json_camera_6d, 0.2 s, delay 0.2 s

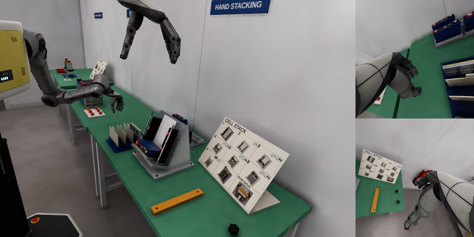R -72 -158 528, -7 92 37, 100 6 5, 104, tips 9 -10 133, 25 112 135, 7 113 135, -11 113 131. L -406 -57 1404, -7 92 38, -50 30 -82, 36, tips 14 -24 134, 24 -76 135, 6 -77 135, -11 -76 131. Base. Camera 682, 7 -92 -38
{"right": {"position": [-0.072, -0.158, 0.528], "rotation": [-0.026, -0.377, 0.926, 0.997, 0.057, 0.051], "gripper": 0.104, "thumb": [0.009, -0.010, 0.133], "index": [0.025, 0.112, 0.135], "middle": [0.007, 0.113, 0.135], "ring": [-0.011, 0.113, 0.131]}, "left": {"position": [-0.406, -0.057, 1.404], "rotation": [0.865, 0.245, -0.437, -0.497, 0.298, -0.815], "gripper": 0.036, "thumb": [0.014, -0.024, 0.134], "index": [0.024, -0.076, 0.135], "middle": [0.006, -0.077, 0.135], "ring": [-0.011, -0.076, 0.131]}, "base": [0.000, 0.000, 0.000]}

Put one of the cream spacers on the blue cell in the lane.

{"right": {"position": [-0.072, -0.158, 0.528], "rotation": [-0.026, -0.377, 0.926, 0.997, 0.058, 0.052], "gripper": 0.104, "thumb": [0.009, -0.010, 0.133], "index": [0.025, 0.112, 0.135], "middle": [0.007, 0.113, 0.135], "ring": [-0.011, 0.113, 0.131]}, "left": {"position": [-0.397, -0.019, 1.324], "rotation": [0.726, 0.303, -0.618, -0.685, 0.228, -0.692], "gripper": 0.021, "thumb": [0.015, -0.029, 0.134], "index": [0.024, -0.069, 0.135], "middle": [0.006, -0.069, 0.135], "ring": [-0.011, -0.070, 0.131]}, "base": [0.000, 0.000, 0.000]}
